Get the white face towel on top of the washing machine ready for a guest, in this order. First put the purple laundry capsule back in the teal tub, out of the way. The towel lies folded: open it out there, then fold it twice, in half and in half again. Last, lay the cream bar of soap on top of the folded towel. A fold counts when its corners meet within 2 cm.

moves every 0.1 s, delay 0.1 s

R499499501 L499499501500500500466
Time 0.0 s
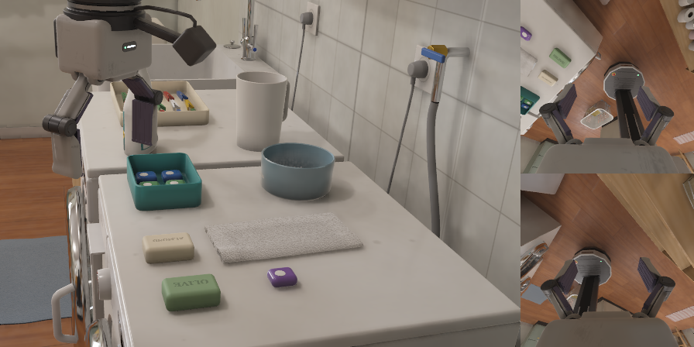C522 R434589271500600500453500412096e377488302 L467556394500600500453500412096e412452424

L502502505500498500500
L506507511500496500500
L511513519500493500500
L516518526500491500500
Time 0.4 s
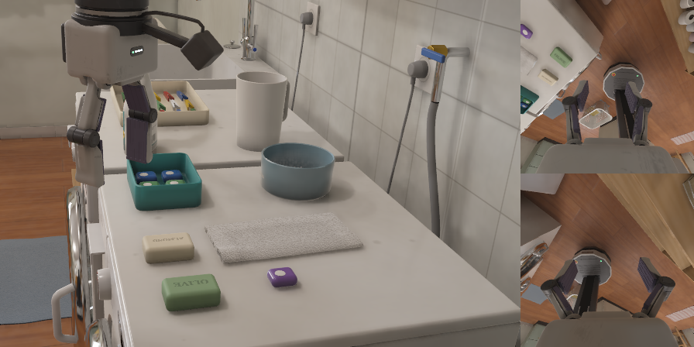C522 R434589271500600500453500412096e377488302 L469558397500600500456500410062e414453425

R499499501 L521522532500488499500
L524526537500486499500
L525528540500485499500
L526528541501485500500
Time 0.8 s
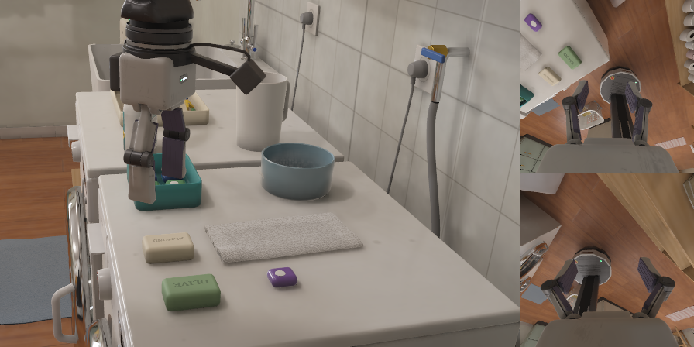C522 R434589271500600500453500412096e377488302 L478568409500600499472499404062e425459436

L526528541501484500500
L526528540501484499500
L526528540501485499500
L527529541501486499500
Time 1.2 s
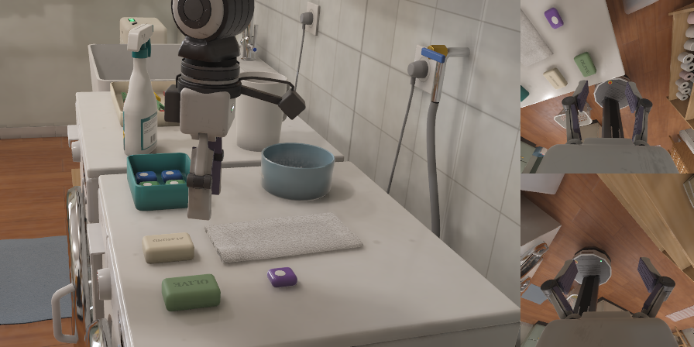C522 R434589271500600500453500412096e377488302 L490579425499600499493499400062e436470450

L526529541501487499500
L526528540501488499500
L526527539501488499500
L525527539501488499500
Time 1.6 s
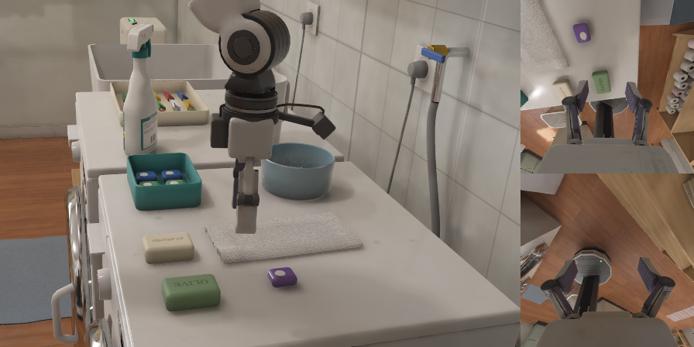C522 R434589271500600500453500412096e377488302 L502591441499600499511499401062e443483459

L522525535501489499500
L519521530501491499500
L515515523501493499500
L510510516500495498500
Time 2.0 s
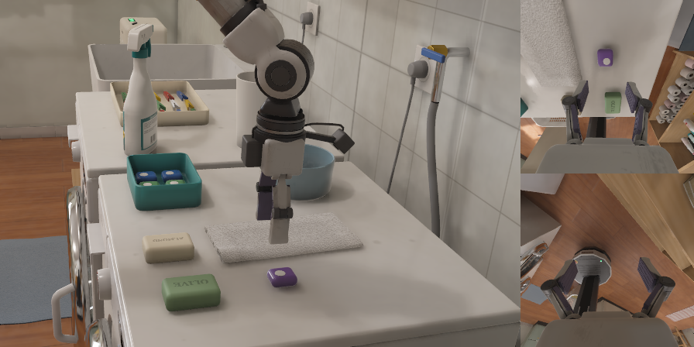C522 R434589271500600500453500412096e377488302 L511601455499600500525500403062e448497463

L505505509500497499500
hold
L499499500
hold
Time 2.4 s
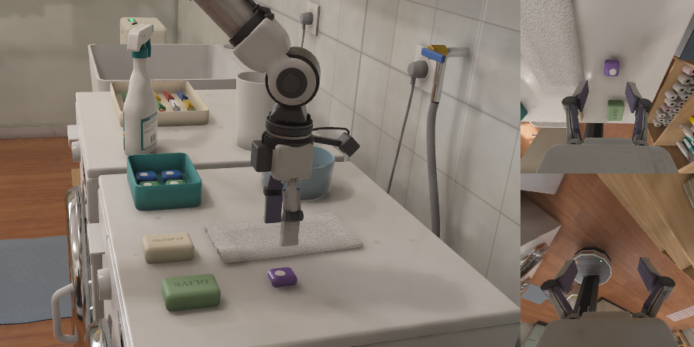C522 R434589271500600500453500412096e377488302 L514604458499600499529500404062e450502464

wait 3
L497498500
L497497500
L497497499
hold
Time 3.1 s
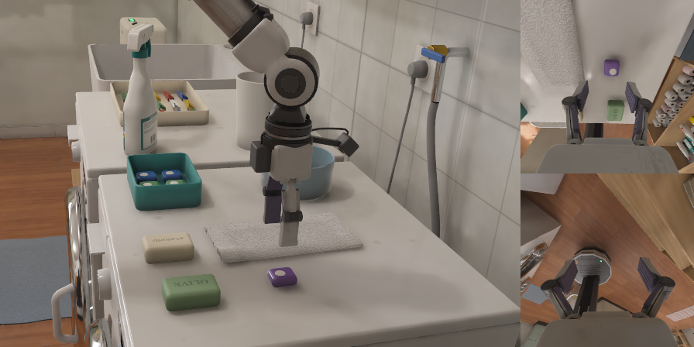C522 R434589271500600500453500412096e377488302 L513604458500600500529500404062e450502464

hold
L498498500
L498499500
L498505500
L498512499
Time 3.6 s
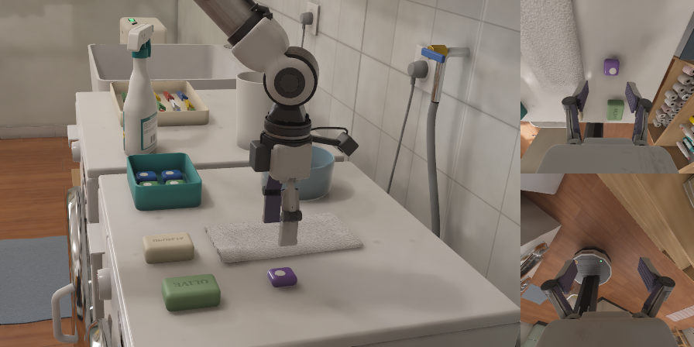C522 R434589271500600500453500412096e377488302 L513604458500600500529500404062e449502464

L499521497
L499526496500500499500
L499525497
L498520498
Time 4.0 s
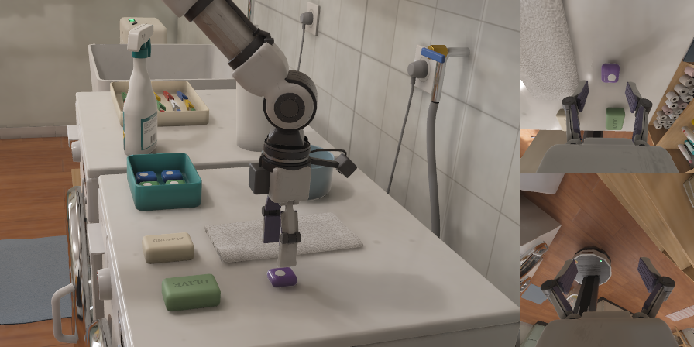C522 R434589271500600500453500412096e377488302 L513613457500600500528500404062e451508462

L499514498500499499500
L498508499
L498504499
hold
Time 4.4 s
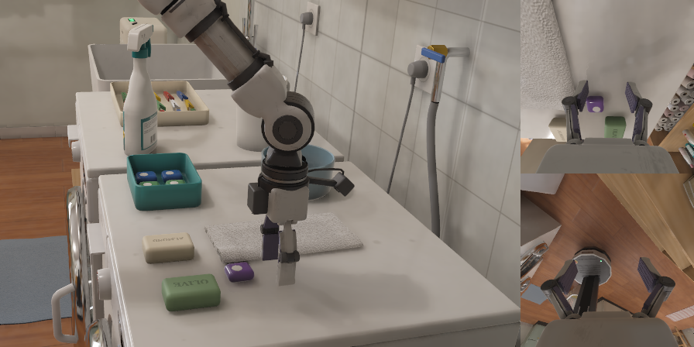C522 R434589271500600500453500412096e377488302 L513619457500600500529500404062e452513460

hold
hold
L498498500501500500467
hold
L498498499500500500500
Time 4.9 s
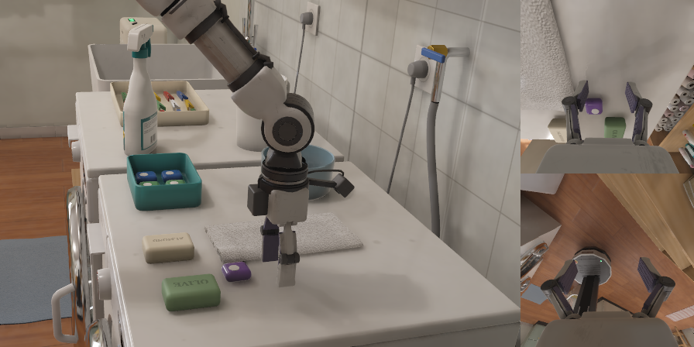C522 R434589271500600500453500412096e377488302 L513619456500600500529500404061e452513460

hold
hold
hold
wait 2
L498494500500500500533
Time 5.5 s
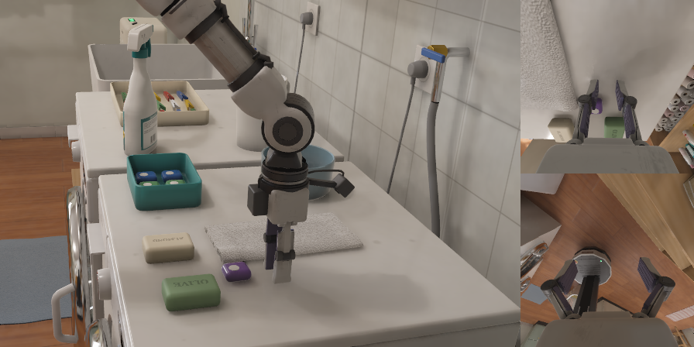C522 R434589271500600500453500412096e377488302 L513619456500600500529500404029e452513459

L498490500
L498483500
L498478500
L498472500
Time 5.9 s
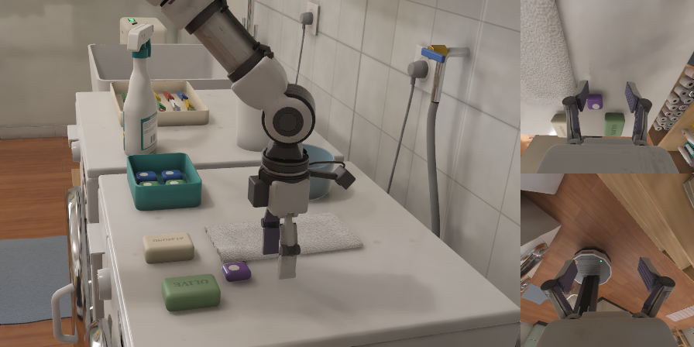C522 R434589271500600500453500412096e377488302 L513615456500600500529500404062e452511460

L498471500
L498474500
L498480500
L498488499
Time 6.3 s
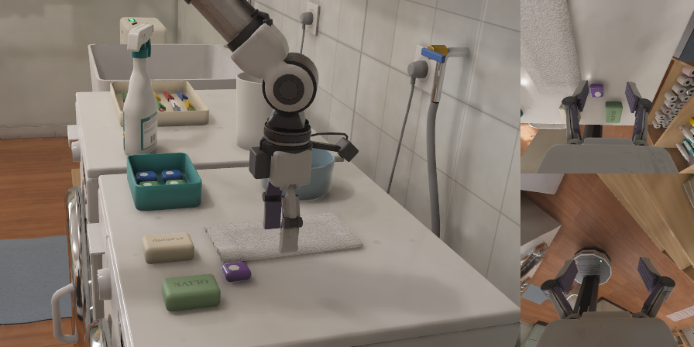C522 R434589271500600500453500412096e377488302 L513604456500600500529500404062e450503463

hold
hold
hold
L489499501
L478500502
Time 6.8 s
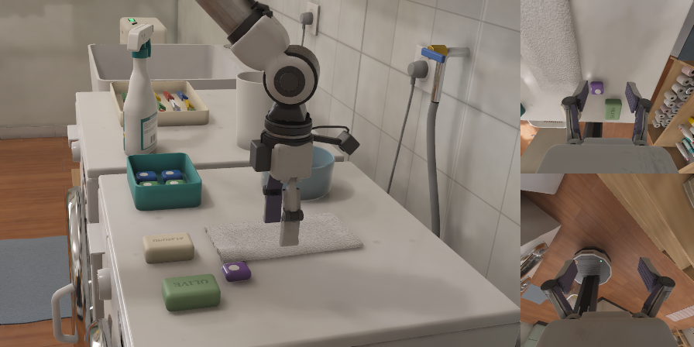C522 R434589271500600500453500412096e377488302 L513603456500600500529500404062e449501463

L468501503
L465501503
L469500502
L477500501
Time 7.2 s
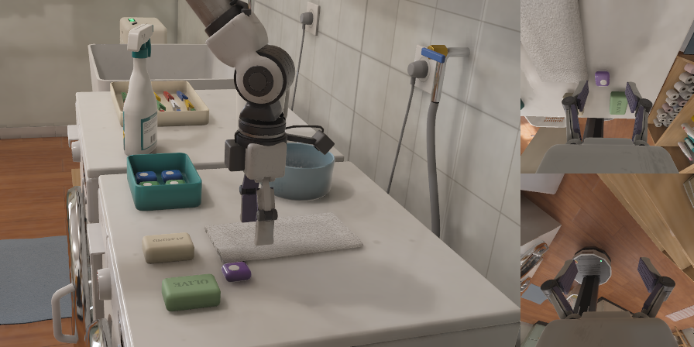C522 R434589271500600500453500412096e377488302 L503604458501600500529500404062e446494470

L487500500
hold
hold
L498498500500501500500
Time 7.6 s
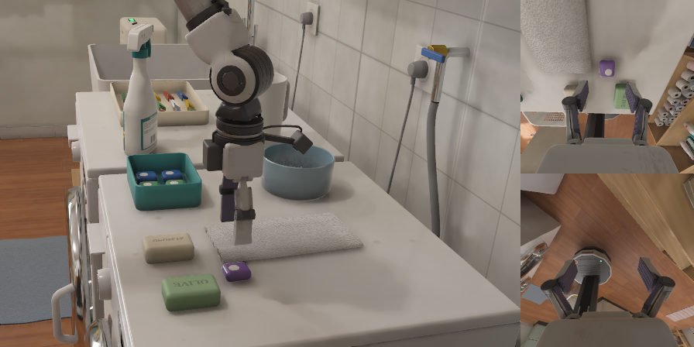C522 R434589271500600500453500412096e377489302 L497604458500600500529500404062e445492473

hold
hold
L498506500
L498515500
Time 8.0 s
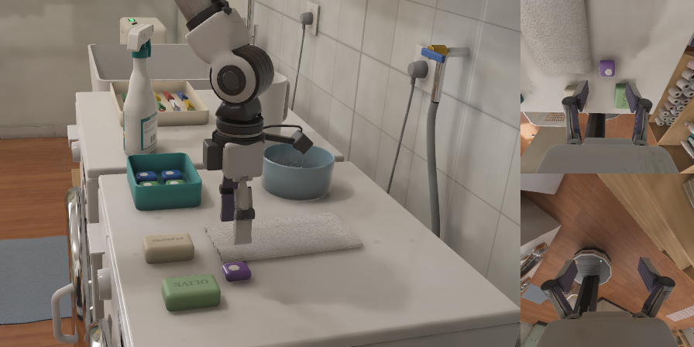C522 R434589271500600500453500412096e377488302 L497604458500600500528500404062e445492474

L497523501
L497526501
L497524500
L497519500
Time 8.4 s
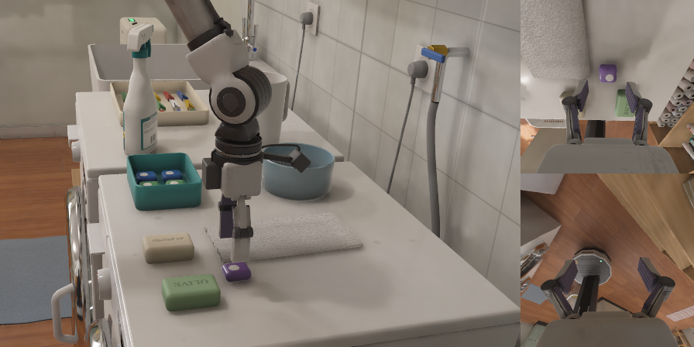C522 R434589271500600500453500412096e377488302 L497613458500600500528500404062e447497471

L497512500
L497507500
hold
L498500500
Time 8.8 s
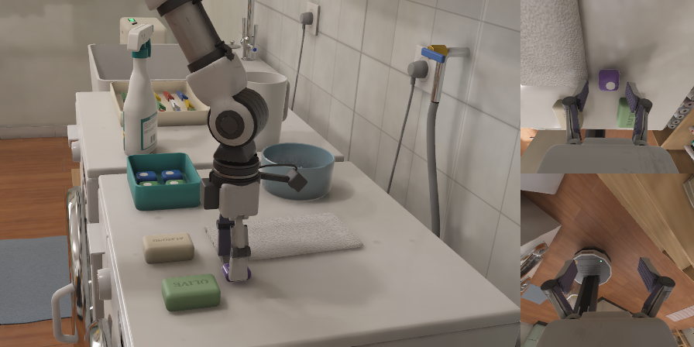C522 R434589271500600500453500412096e377488302 L497619458500600500528500404062e449502469

hold
hold
L498498499501499500467
hold
L498498500500500500500
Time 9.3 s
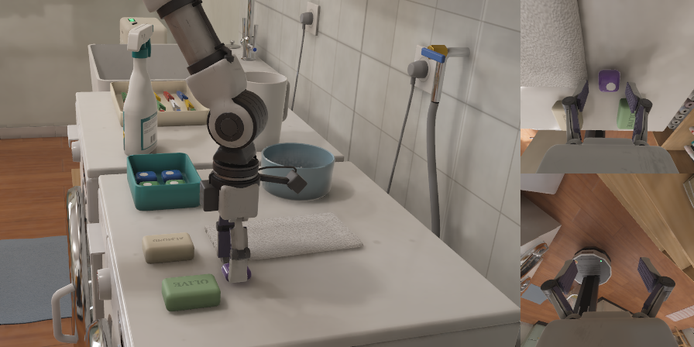C522 R434589271500600500453500412096e377488302 L497619459500600500529500404059e449502469

L498499500
hold
hold
hold
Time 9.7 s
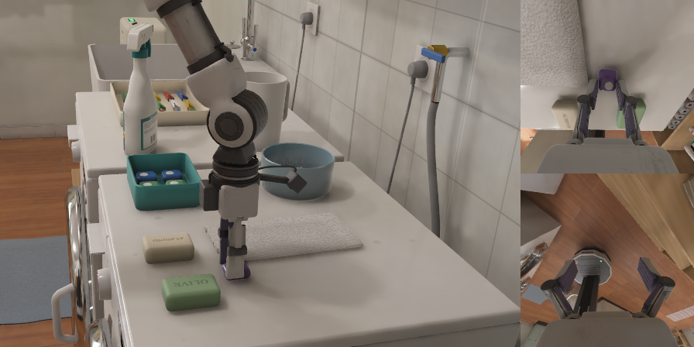C522 R434589271500600500453500412096e377488302 L496619458500600500529500404031e449502469

hold
L498490500
L498480500
L499467500
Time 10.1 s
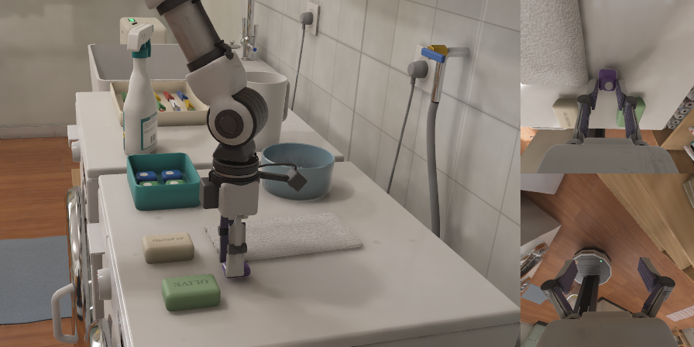C522 R434589271500600500453500412096e377488302 L497617458500600500529500404031e449501469

L498460501500499500500
L493460508502495501500
L488467517503489502500
L484480527505482503500
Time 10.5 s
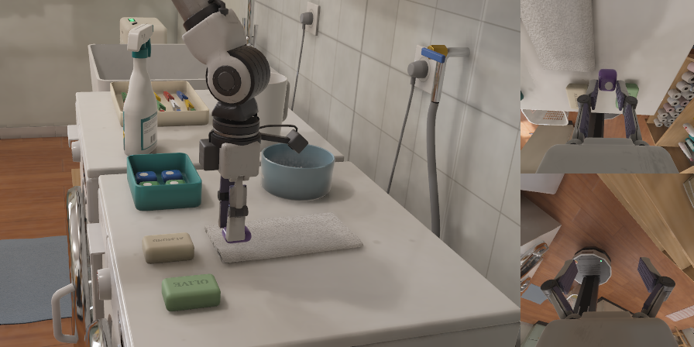C522 R434589271500600500453500412096e377488302 L495603460500600501533501406031e444492475

L480491534507475503500
L477498539508472504500
L476500540508471504500
L475500541509470504500
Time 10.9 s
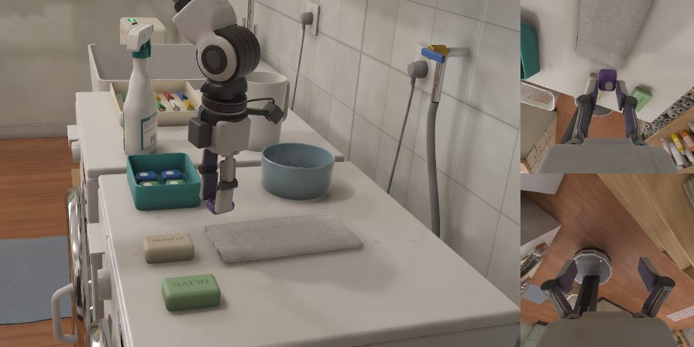C522 R434589271500600500453500412096e377488302 L488599474494599508562510422031e439489488

L475500541509470504500
L474499541509471504500
L475499541508471504500
L475499541508471504500
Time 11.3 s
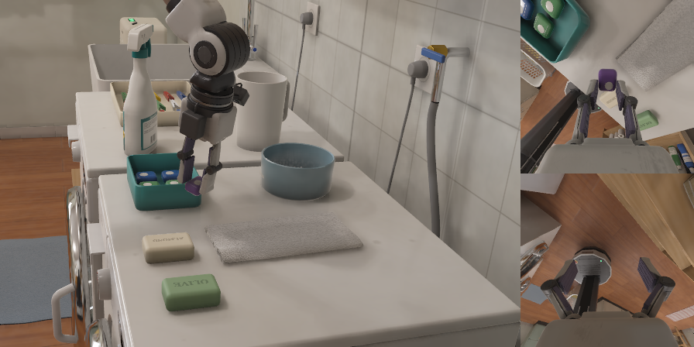C522 R434589271500600500453500412096e377489302 L480600491485598515586521454031e433494503

L475500542509470504500
L475500541509470504500
L475499540509471504500
L477500536509471505500
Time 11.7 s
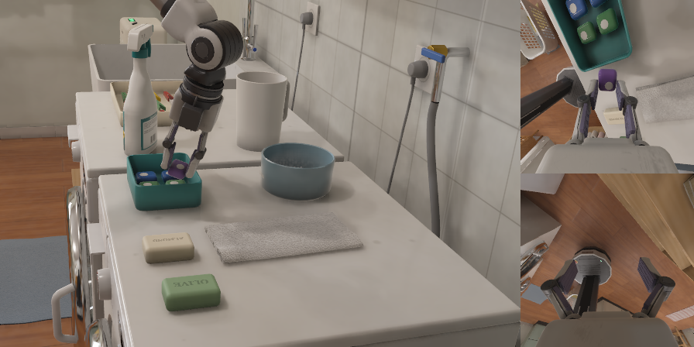C522 R434589271500600500453500412096e377489302 L471600507474595516596528495031e424503517

L479504530508472504500
L482516523506482503500
L484529518
L488532511
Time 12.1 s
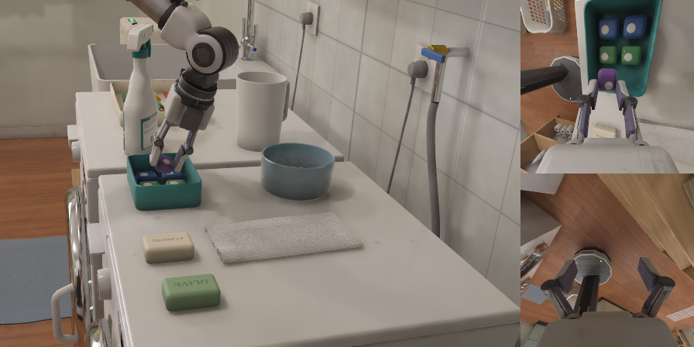C522 R434588271500600500453500412096e377489302 L465605518464592515591531526031e418512525

L492528505
L495519501
L497511500
L497505500
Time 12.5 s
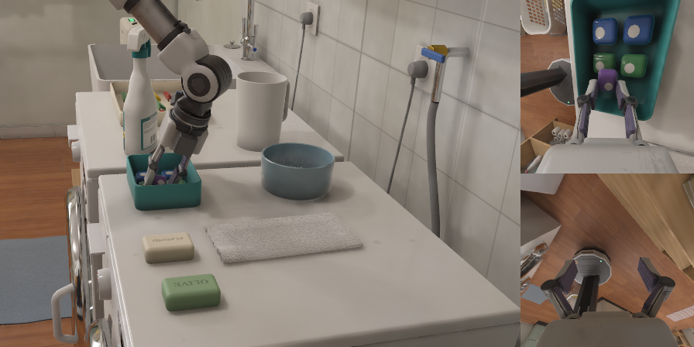C522 R434589271500600500453500412096e377489302 L463615521464592516591531527031e423513521

hold
hold
hold
hold
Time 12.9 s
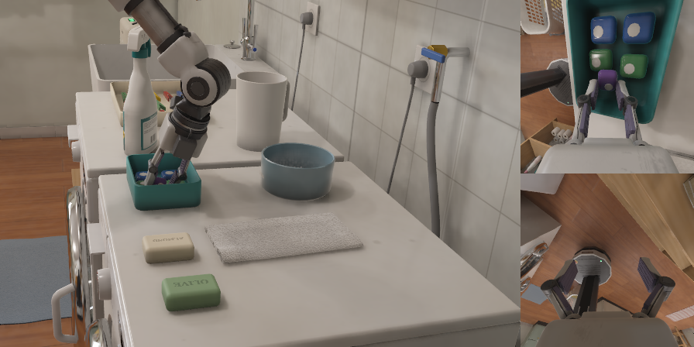C522 R434588271500600500453500412096e377489302 L462617521464592515591531526031e424513520

L498498500500499500517
hold
hold
hold
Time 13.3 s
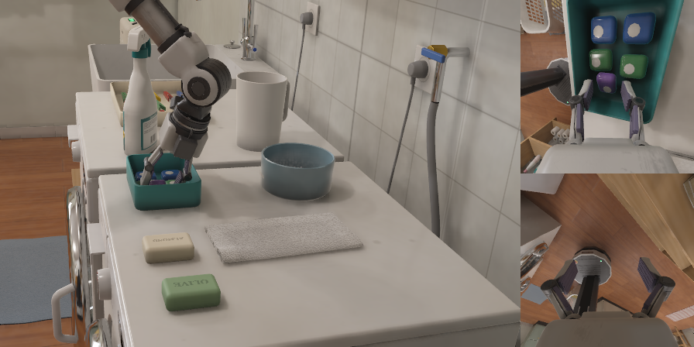C522 R434589271500600500453500412096e377489302 L462617521464592515591531527048e424513519

hold
L497498499
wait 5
L497497500
hold
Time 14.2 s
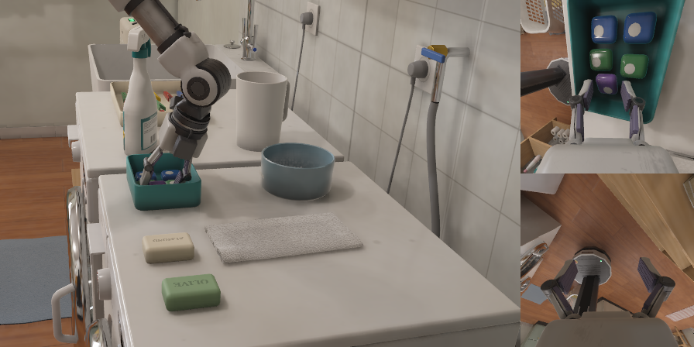C522 R434589271500600500453500412096e377489302 L462617521464592515591531527048e424513520

hold
hold
L499491499
L500483499
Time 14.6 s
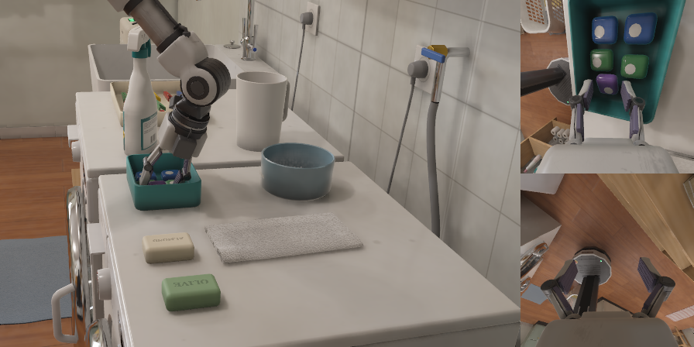C522 R434589271500600500453500412096e377489302 L462617521464592515591531527048e424513520

L502473498499501499500
L504467497
L510464492499504499500
L515464488498508500500
